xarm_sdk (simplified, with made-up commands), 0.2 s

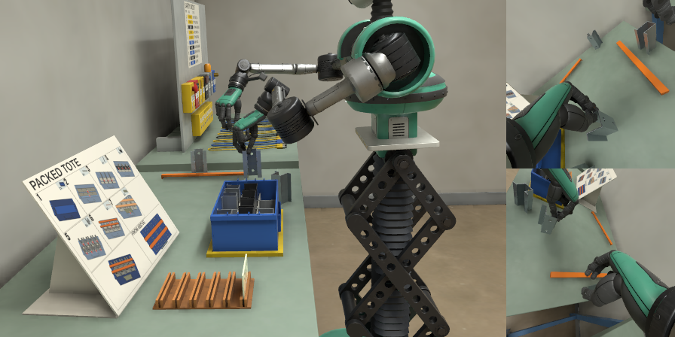R 481 -343 177, 0 0 -100, 50 87 0, 24, tips 15 27 124, 23 66 125, 6 67 125, -10 40 66, -21 40 59. L 416 -123 133, 0 1 -100, -99 -12 0, 0, tips 14 -39 124, 24 -50 126, 6 -52 125, -10 -42 56, -22 -42 51. Base. Camera 278 1549 507, 7 -97 -25, -100 -6 -4
right.set_servo_cartesian([480.9, -342.7, 177.2, -179.9, 0.1, 150.0])
right.set_gripper_position(211)
right.move_thumb(15.2, 27.5, 123.9)
right.move_index(23.4, 66.1, 125.2)
right.move_middle(6.1, 66.5, 124.7)
right.move_ring(-9.7, 40.0, 65.7)
right.move_little(-21.5, 39.5, 59.1)
left.set_servo_cartesian([416.2, -123.4, 132.9, 180.0, 0.4, -83.0])
left.set_gripper_position(0)
left.move_thumb(14.4, -39.4, 123.9)
left.move_index(23.6, -50.1, 125.7)
left.move_middle(6.1, -51.6, 124.9)
left.move_ring(-9.8, -41.6, 56.4)
left.move_little(-21.9, -41.8, 50.5)
base.move(0.0, 0.0, 0.0)

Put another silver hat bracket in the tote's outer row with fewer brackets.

right.set_servo_cartesian([480.8, -342.6, 177.2, -179.9, 0.1, 150.0])
right.set_gripper_position(212)
right.move_thumb(15.3, 27.3, 123.9)
right.move_index(23.4, 66.2, 125.2)
right.move_middle(6.0, 66.6, 124.7)
right.move_ring(-9.7, 39.9, 65.6)
right.move_little(-21.2, 39.5, 58.5)
left.set_servo_cartesian([416.1, -123.1, 150.6, 179.9, 0.5, -83.0])
left.set_gripper_position(4)
left.move_thumb(21.0, -77.6, 101.7)
left.move_index(17.2, -29.1, 114.8)
left.move_middle(4.4, -33.2, 113.2)
left.move_ring(-9.9, -42.6, 55.8)
left.move_little(-21.3, -41.1, 50.8)
base.move(0.0, -0.2, 0.0)
